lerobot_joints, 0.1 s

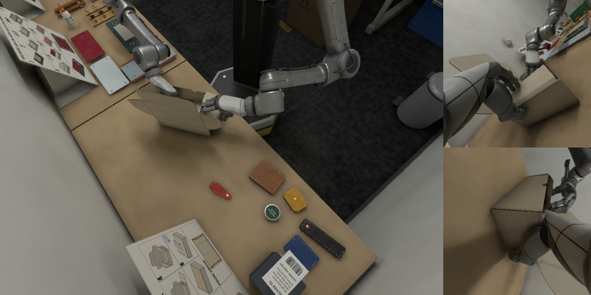R joints 33 50 -64 113 28 -28 -36, 615 -108 823, 74 8 -67, -15 99 -5, 29, tips 15 27 134, 24 72 135, 7 72 135, -11 68 131. L joints 17 39 -25 116 82 -44 -44, 573 99 883, 29 -51 -81, -21 79 -57, 54, tips 13 -15 134, 25 -85 135, 7 -86 135, -12 -87 131. Torso joints 740. Base. Camera 968 371 1654, -34 -22 -91, -44 90 -5
{"right_j1.pos": 33.3, "right_j2.pos": 49.7, "right_j3.pos": -64.1, "right_j4.pos": 112.6, "right_j5.pos": 27.5, "right_j6.pos": -28.2, "right_j7.pos": -35.6, "right_grip.pos": 28, "right_thumb_x.pos": 14.6, "right_thumb_y.pos": 26.8, "right_thumb_z.pos": 134.4, "right_index_x.pos": 24.0, "right_index_y.pos": 71.7, "right_index_z.pos": 135.0, "right_middle_x.pos": 6.8, "right_middle_y.pos": 72.3, "right_middle_z.pos": 135.2, "right_ring_x.pos": -11.2, "right_ring_y.pos": 67.6, "right_ring_z.pos": 131.4, "left_j1.pos": 16.9, "left_j2.pos": 38.5, "left_j3.pos": -24.9, "left_j4.pos": 115.6, "left_j5.pos": 81.7, "left_j6.pos": -44.4, "left_j7.pos": -44.5, "left_grip.pos": 52, "left_thumb_x.pos": 12.8, "left_thumb_y.pos": -15.3, "left_thumb_z.pos": 133.8, "left_index_x.pos": 24.8, "left_index_y.pos": -85.4, "left_index_z.pos": 135.0, "left_middle_x.pos": 6.6, "left_middle_y.pos": -85.5, "left_middle_z.pos": 135.1, "left_ring_x.pos": -11.6, "left_ring_y.pos": -86.7, "left_ring_z.pos": 131.4, "t1.pos": 739.8, "forward.pos": 0.0, "left.pos": 0.0, "turn_left.pos": 0.0}

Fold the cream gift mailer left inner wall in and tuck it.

{"right_j1.pos": 31.3, "right_j2.pos": 48.6, "right_j3.pos": -63.2, "right_j4.pos": 111.1, "right_j5.pos": 24.8, "right_j6.pos": -26.5, "right_j7.pos": -36.5, "right_grip.pos": 28, "right_thumb_x.pos": 14.8, "right_thumb_y.pos": 27.1, "right_thumb_z.pos": 134.4, "right_index_x.pos": 24.7, "right_index_y.pos": 73.5, "right_index_z.pos": 135.5, "right_middle_x.pos": 6.8, "right_middle_y.pos": 71.8, "right_middle_z.pos": 135.3, "right_ring_x.pos": -11.5, "right_ring_y.pos": 67.5, "right_ring_z.pos": 131.4, "left_j1.pos": 18.2, "left_j2.pos": 37.3, "left_j3.pos": -28.7, "left_j4.pos": 118.6, "left_j5.pos": 66.7, "left_j6.pos": -46.1, "left_j7.pos": -34.8, "left_grip.pos": 52, "left_thumb_x.pos": 12.8, "left_thumb_y.pos": -15.8, "left_thumb_z.pos": 134.0, "left_index_x.pos": 24.8, "left_index_y.pos": -85.2, "left_index_z.pos": 135.0, "left_middle_x.pos": 6.6, "left_middle_y.pos": -85.5, "left_middle_z.pos": 135.1, "left_ring_x.pos": -11.6, "left_ring_y.pos": -86.6, "left_ring_z.pos": 131.4, "t1.pos": 739.0, "forward.pos": 0.0, "left.pos": 0.1, "turn_left.pos": 0.0}
